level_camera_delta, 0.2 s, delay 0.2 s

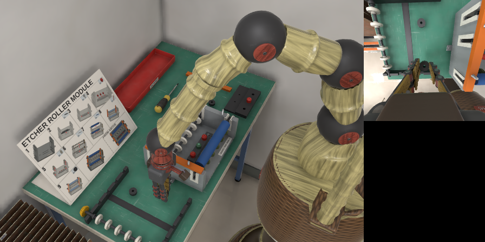R -55 1133 651, 1 100 0, 47 0 88, 27. Base. Camera 1232, 0 76 65, 100 0 0

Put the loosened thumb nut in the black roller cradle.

R496568495500501501491 B500500500
